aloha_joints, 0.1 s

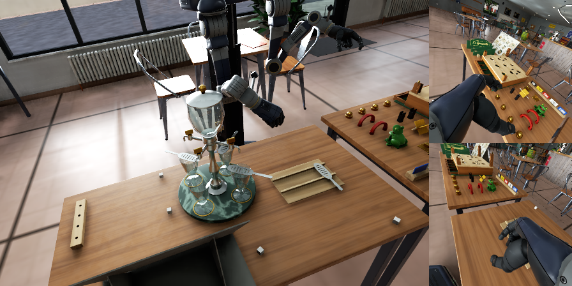R joints 16 17 14 100 39 -104 -30, 439 -230 168, -16 37 -91, 92 38 -1, 23, tips 15 20 124, 15 74 126, 6 43 74, -10 40 66, -21 39 60. L joints -24 4 66 134 29 -80 41, 431 325 313, 67 -46 -58, -57 -82 0, 85, tips 15 4 124, 24 -96 126, 7 -96 125, -10 -40 66, -21 -39 59. Torso joints 593. Base. Camera 1013 -938 765, -65 46 -61, 63 77 -10
[-0.413, 0.063, 1.161, 2.334, 0.511, -1.398, 0.707, 0.88, 0.015, 0.004, 0.124, 0.024, -0.096, 0.126, 0.007, -0.096, 0.125, -0.010, -0.040, 0.066, -0.021, -0.039, 0.059, 0.281, 0.305, 0.245, 1.738, 0.686, -1.820, -0.518, 0.24, 0.015, 0.020, 0.124, 0.015, 0.074, 0.126, 0.006, 0.043, 0.074, -0.010, 0.040, 0.066, -0.021, 0.039, 0.060, 0.593, 0.000, 0.000, 0.000]

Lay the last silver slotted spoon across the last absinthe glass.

[-0.412, 0.062, 1.161, 2.335, 0.512, -1.399, 0.707, 0.88, 0.015, 0.003, 0.124, 0.024, -0.096, 0.126, 0.007, -0.096, 0.125, -0.010, -0.040, 0.066, -0.021, -0.039, 0.059, 0.253, 0.369, 0.205, 1.591, 0.699, -1.797, -0.612, 0.24, 0.014, 0.020, 0.124, 0.015, 0.073, 0.126, 0.006, 0.043, 0.074, -0.010, 0.041, 0.066, -0.021, 0.039, 0.059, 0.593, 0.000, 0.000, 0.000]
